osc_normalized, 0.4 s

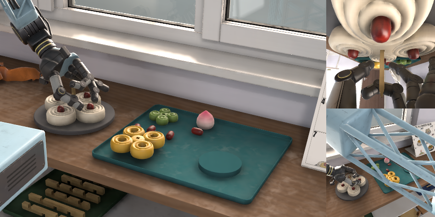R 718 101 73, -19 -74 -65, 97 -26 2, 39, tips 0 -29 176, 30 124 157, 0 33 178, -30 -25 119. Camera -548 -597 716, 85 31 -42, 35 -94 2

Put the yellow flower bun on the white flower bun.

[0.001, -0.006, 0.211, 0.000, 0.000, 0.000, 0.49, 0.000, 0.000, 0.000, 0.000, 0.000, 0.000, 0.000, 0.000, 0.000, 0.000, 0.000, 0.000]
